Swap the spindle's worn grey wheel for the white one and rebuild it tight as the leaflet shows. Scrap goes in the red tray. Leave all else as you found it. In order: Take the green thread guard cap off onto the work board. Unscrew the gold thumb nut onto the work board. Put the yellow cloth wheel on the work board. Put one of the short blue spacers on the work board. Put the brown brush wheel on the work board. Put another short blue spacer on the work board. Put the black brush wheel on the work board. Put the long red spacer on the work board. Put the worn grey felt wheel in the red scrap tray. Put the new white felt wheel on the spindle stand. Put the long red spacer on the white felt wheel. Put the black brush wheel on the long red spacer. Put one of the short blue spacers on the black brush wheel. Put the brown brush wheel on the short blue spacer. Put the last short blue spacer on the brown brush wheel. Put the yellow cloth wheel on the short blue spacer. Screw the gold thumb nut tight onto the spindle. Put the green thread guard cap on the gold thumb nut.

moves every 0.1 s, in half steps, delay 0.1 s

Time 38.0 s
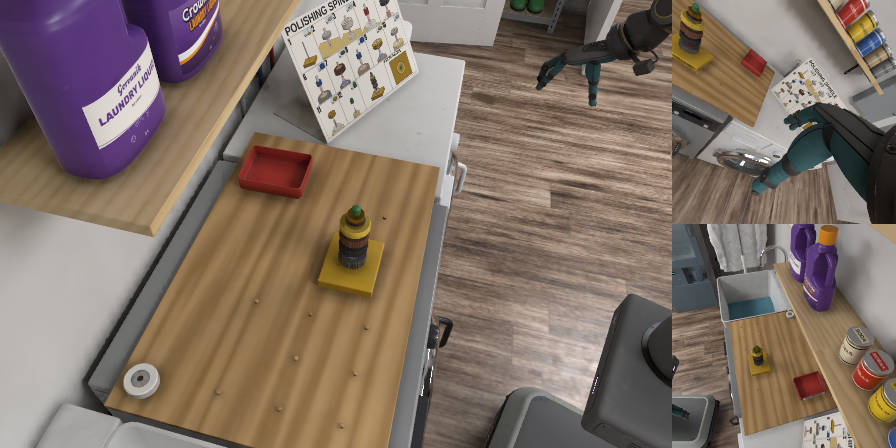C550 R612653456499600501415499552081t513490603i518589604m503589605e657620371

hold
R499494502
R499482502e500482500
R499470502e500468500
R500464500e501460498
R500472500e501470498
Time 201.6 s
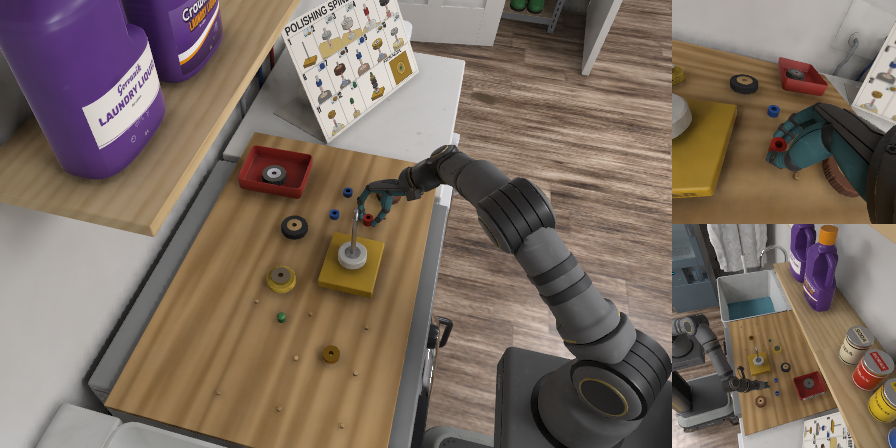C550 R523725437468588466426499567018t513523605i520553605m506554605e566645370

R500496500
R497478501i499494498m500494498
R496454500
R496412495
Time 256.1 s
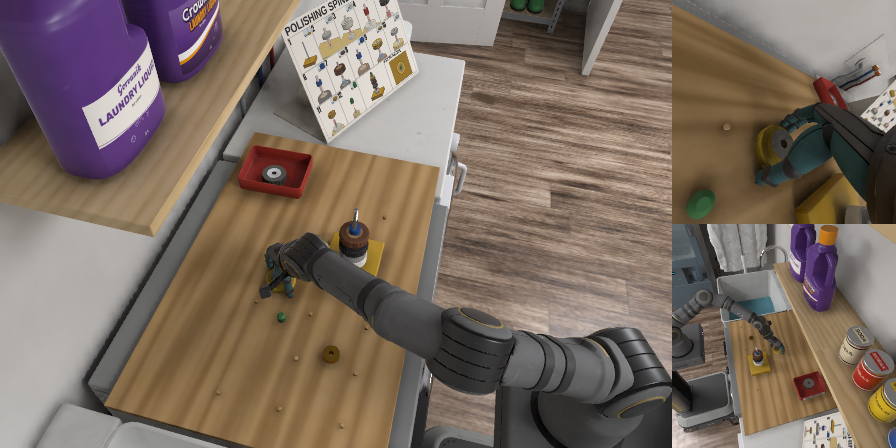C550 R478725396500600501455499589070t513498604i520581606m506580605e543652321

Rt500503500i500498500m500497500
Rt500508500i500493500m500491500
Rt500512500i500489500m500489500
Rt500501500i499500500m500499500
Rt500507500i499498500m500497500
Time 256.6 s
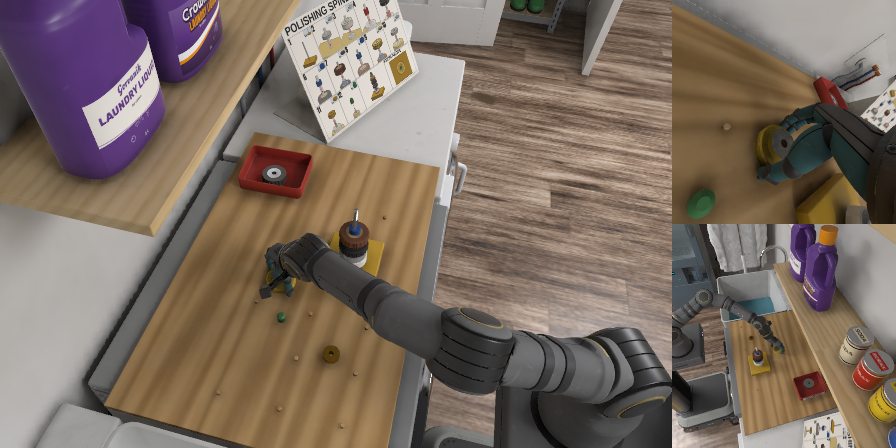C550 R478725396500600501455499589057t513504605i520575606m506573605e543652321

Rt500512500i499496500m499495500
R499496502t501518499i500491500m499491499
R499480502
R499456502t501515498i500492500m500491499
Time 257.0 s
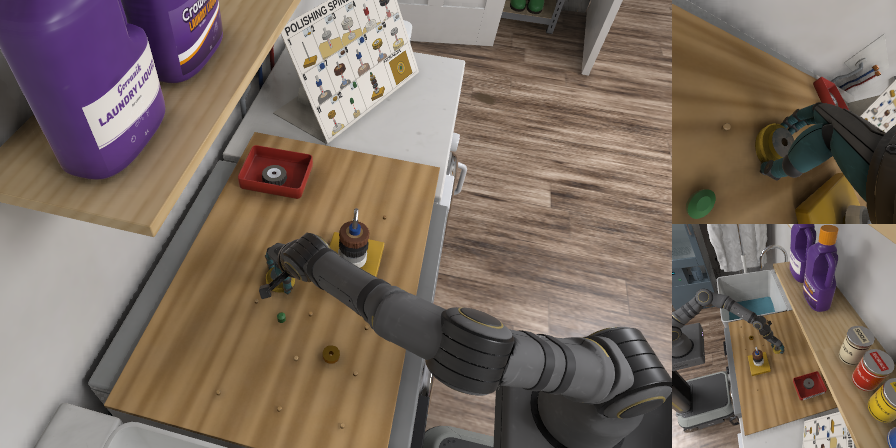C550 R478725396500600501455499589050t513509605i520572606m505572605e543652321

R499420502t500515498m500490499e514476492
R501388503i499492499m500490498
R505362503
R515346502
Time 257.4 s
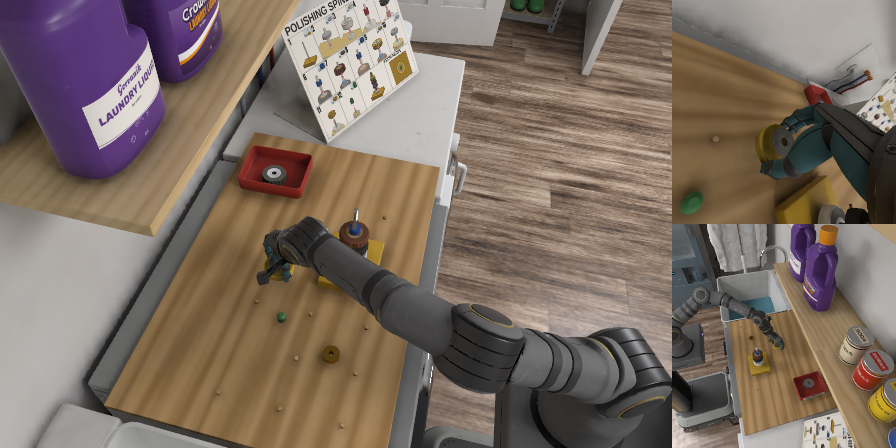C550 R478712397500600501455499589050t513509605i520571606m505571605e545649320

R531338506
R551338512500498500500
R578350520500482500500
R603370529500464500500e592404515
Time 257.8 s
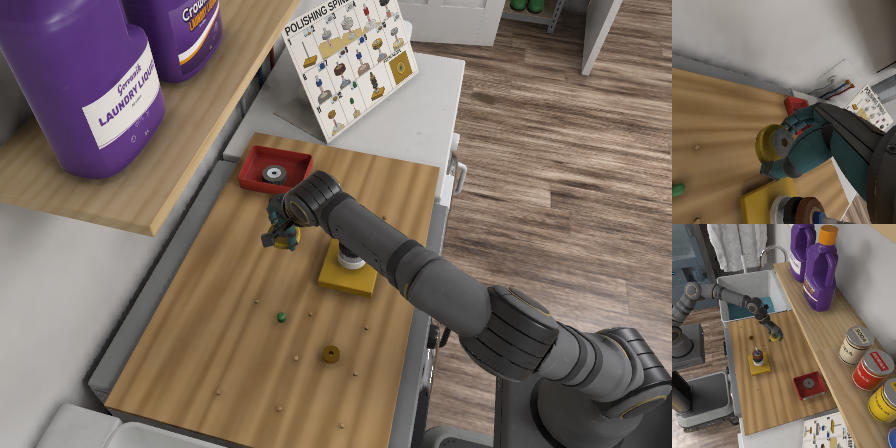C550 R482690397500600501455499589049t513509605i520571605m505570605e551639320

R623404534501454498500e610402524
R630438533499450497500e620412532
R619472529499456497500e612430537
R599498523498462499500e595450534
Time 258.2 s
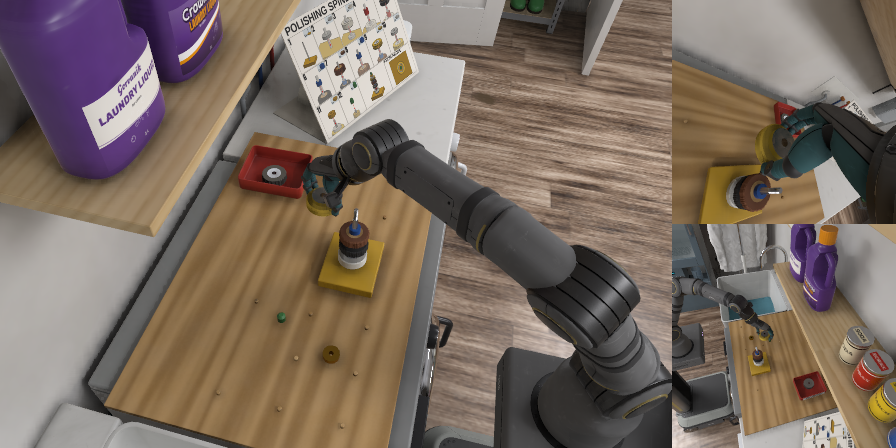C550 R501672403499600502435498576049t513509605i520571605m505570605e567624323

R571520516500474500500
R546532512
R526528507
R511518504
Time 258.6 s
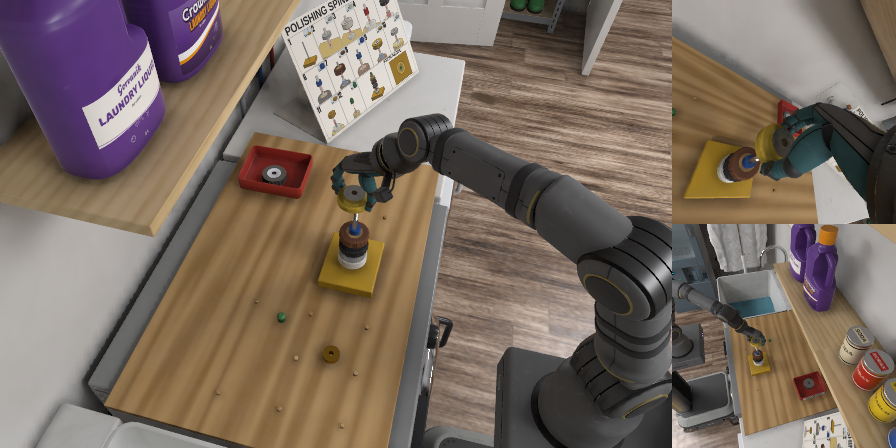C550 R513675405499600502425498566049t513509605i520571605m505570605e580617327

hold
hold
R500500500
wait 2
R498508504498500499500
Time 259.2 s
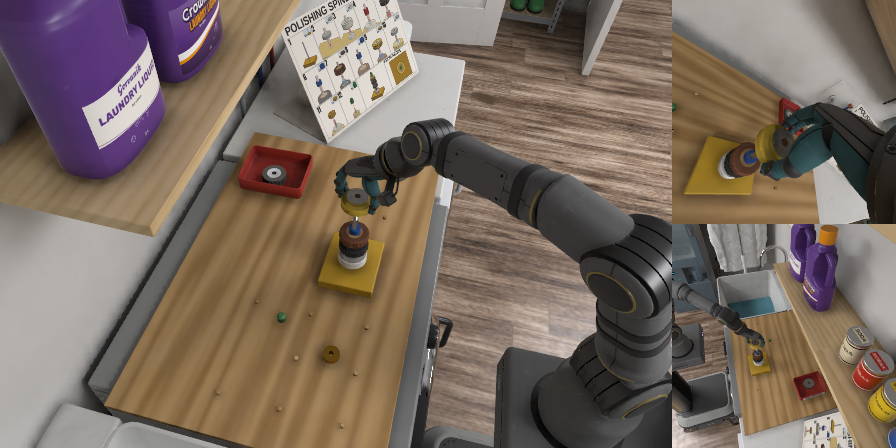C550 R514676406499600502425498566049t513509605i520571605m505570605e581617328

R499514506
R499514506
hold
hold
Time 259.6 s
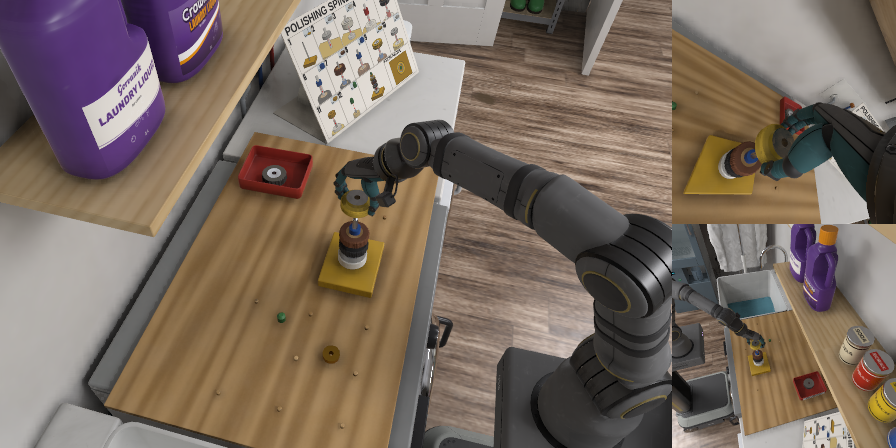C550 R514678406500600501425499566049t513509605i520571605m505570605e580617328

hold
R500500500
Rt501517498m501492499
hold
hold
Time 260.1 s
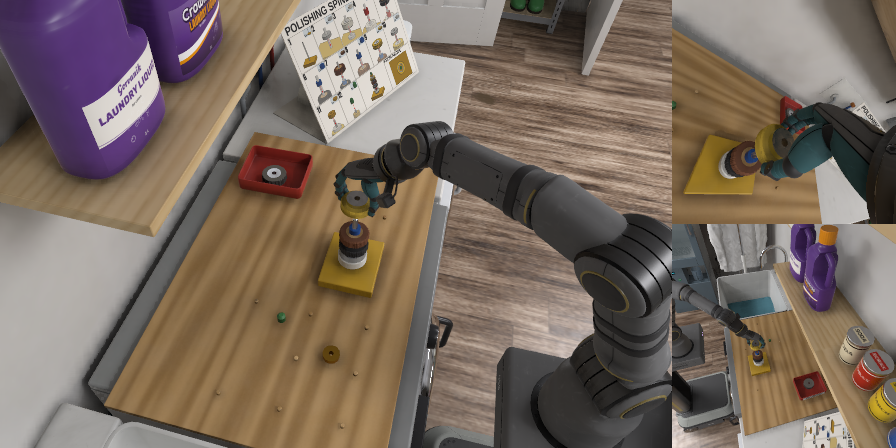C550 R514678406500600501425499566049t513509605i520571605m505570605e580617328

R499504502
R499508502
R499514502
R498514499
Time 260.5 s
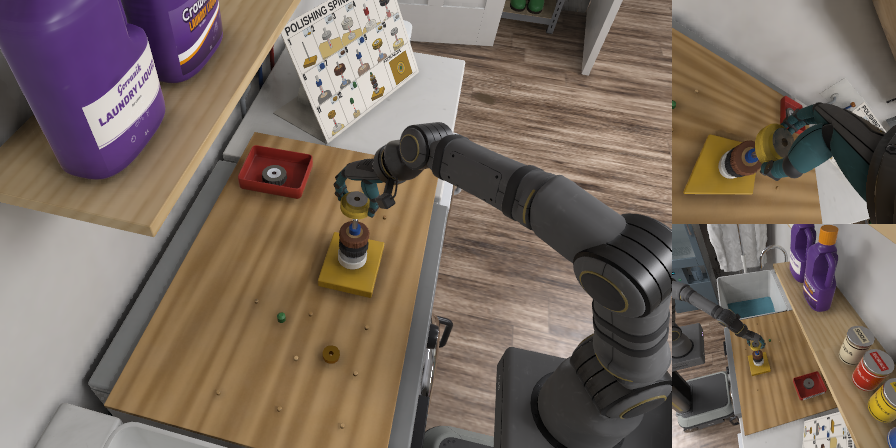C550 R514679406500600501425499566050t513509605i520571605m506571605e579617329

hold
R500504500
hold
hold
hold
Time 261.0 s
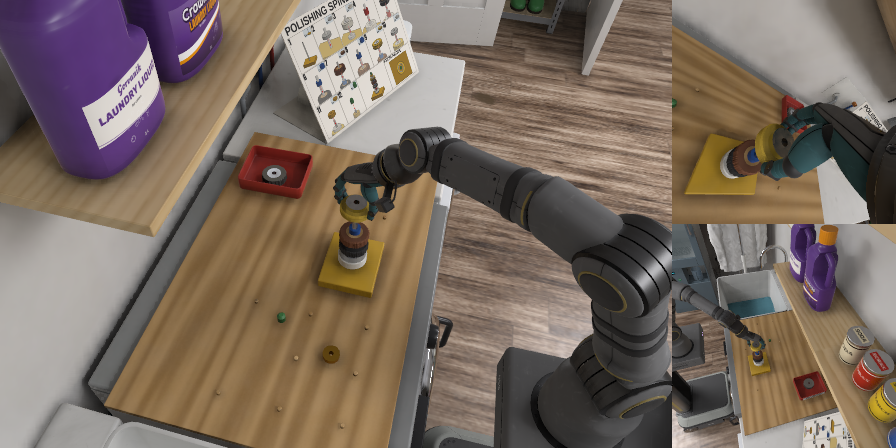C550 R514681406500600501425499566050t513509605i520571605m506571605e579617329

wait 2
R499508502
R500516504
R500524504
R501528503
R500538500
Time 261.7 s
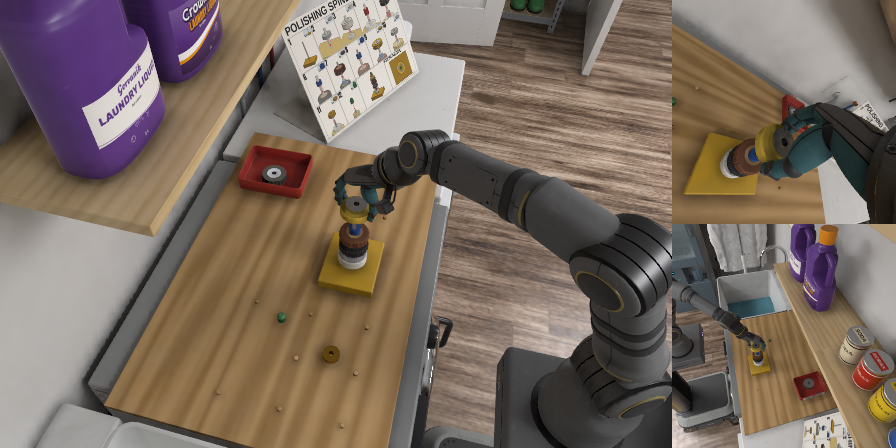C550 R514683407500600501425499566050t513509605i520571605m506571605e578618329

R501546498
R500546500
R500540500
hold
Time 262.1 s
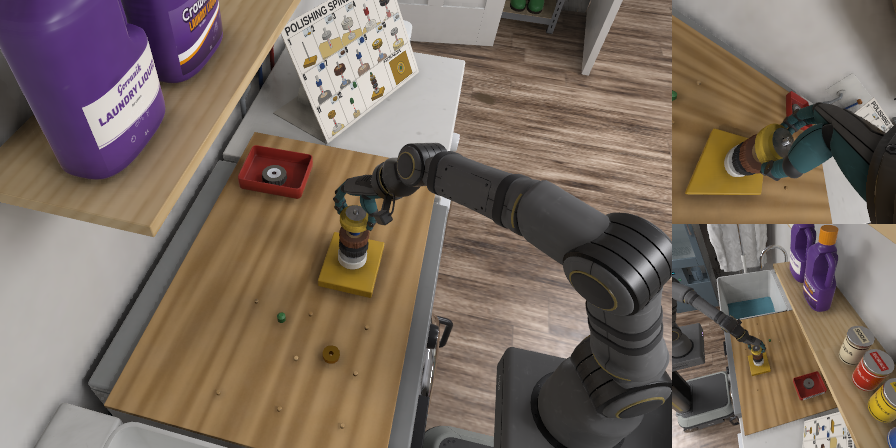C550 R514689406500600501425499566050t513509605i520571605m506571605e577618330

R500512500
hold
hold
hold
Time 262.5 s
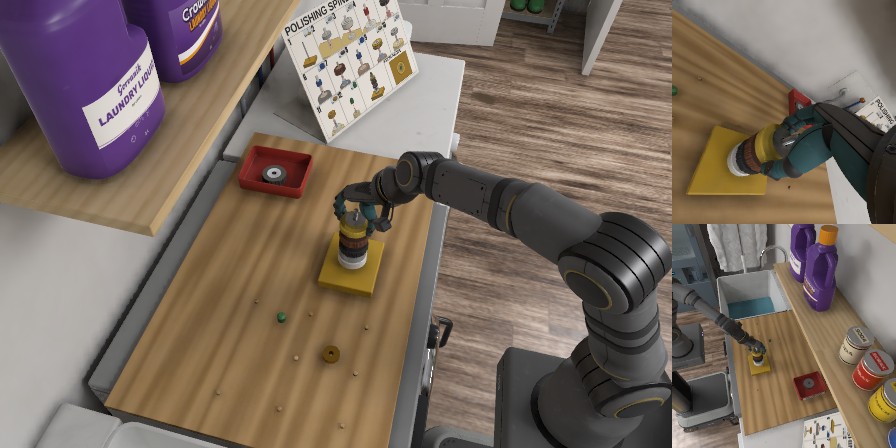C550 R514692406500600501425499566050t513509605i520571605m506571605e576619330

R499500502500498500500t501508499i499496500m500496499
R499500502500496500500t500499500i500499500m500499500
R499496502i500501500m500501500
R500490500500496500500t500499500i500502500m500502500
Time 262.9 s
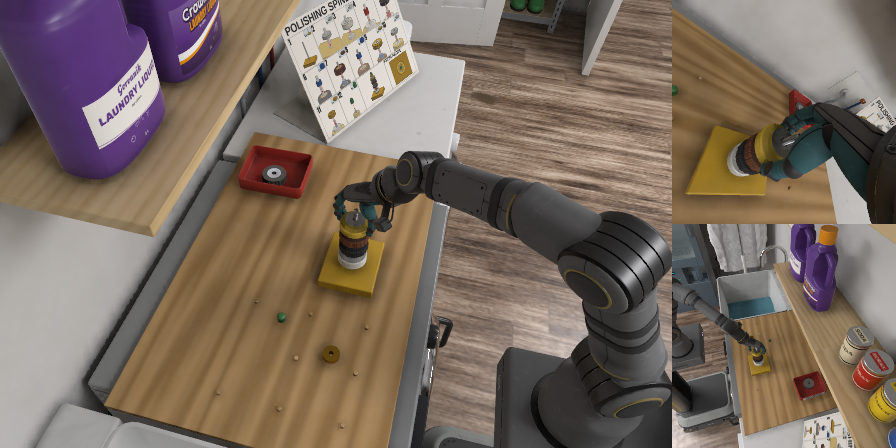C550 R514692406500600501424499565052t513507605i520571605m506571605e576619331

R501474498t500499500i500503500m500503500
R501454498t500498500i500503500m500503500
R500434500t500492500i500508500m500508500
R498424499500498500500i500506500
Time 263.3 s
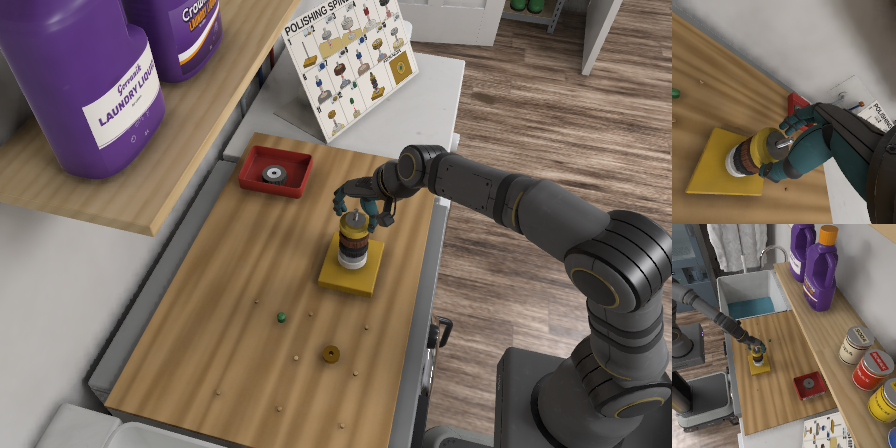C550 R514688406500600501423499564057t513505605i520575605m506574605e578618330

R497432489500488500500
R493450476500474500500
R489472453500452500500
R485488432500430500500
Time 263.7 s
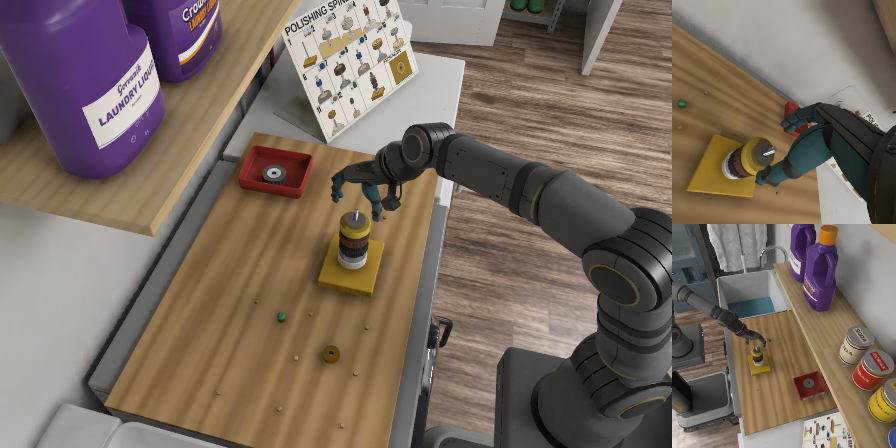C550 R513678404499600501418499557069t513498605i520580605m506581605e582616330

R481496410500408500500
R478500394500392500500
R477504389500382500500
R476508391499376502500e459512505
